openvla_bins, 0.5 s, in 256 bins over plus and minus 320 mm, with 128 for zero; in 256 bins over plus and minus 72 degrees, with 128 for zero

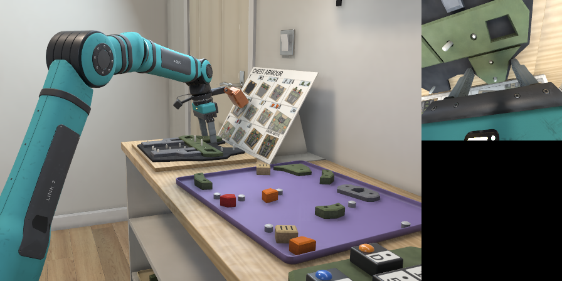R -6 -12 1499, 17 95 26, -34 -19 92, 78. Base. Camera 333, 0 -98 -21

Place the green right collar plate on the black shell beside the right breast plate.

132 111 114 128 131 129 181 128 128 128
